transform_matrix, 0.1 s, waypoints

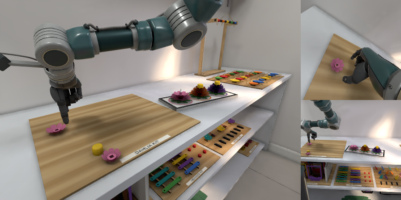R 563 -47 61, 0 0 -100, 87 -49 0, 45, tips 15 5 125, 15 88 125, 6 43 74, -10 40 66, -21 39 60. Base. Camera 100 158 261, 54 -77 -35, -82 -57 -2
matrix: 0.487 0.873 0.000 0.563 0.873 -0.487 0.001 -0.047 0.000 0.000 -1.000 0.061; gripper: 0.045; thumb: 0.015 0.005 0.125; index: 0.015 0.088 0.125; middle: 0.006 0.043 0.074; ring: -0.010 0.040 0.066; little: -0.021 0.039 0.060
base: 0.000 0.000 0.000

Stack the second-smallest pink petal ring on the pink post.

matrix: 0.442 0.897 0.006 0.576 0.897 -0.442 0.005 -0.019 0.007 0.003 -1.000 0.048; gripper: 0.046; thumb: 0.015 0.006 0.124; middle: 0.006 0.044 0.073
